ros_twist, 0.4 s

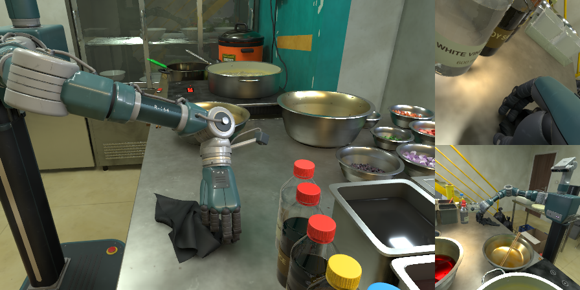R 553 -484 815, 1 0 -100, 0 -100 0, 24, tips 15 27 125, 24 66 125, 6 65 125, -10 40 66, -22 39 60. Camera 473 -988 1253, 10 90 -43, 99 -12 0

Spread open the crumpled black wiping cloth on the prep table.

twist: {linear: {x: 0.001, y: 0.000, z: -0.001}, angular: {x: 0.00, y: 0.00, z: 0.00}}
gripper: {position: 0.011}
thumb: {thumb_x: 0.000, thumb_y: 0.007, thumb_z: 0.001}
index: {index_x: 0.000, index_y: -0.012, index_z: 0.000}
middle: {middle_x: 0.000, middle_y: -0.015, middle_z: 0.000}
ring: {ring_x: 0.000, ring_y: 0.000, ring_z: 0.000}
little: {little_x: 0.000, little_y: 0.000, little_z: 0.000}
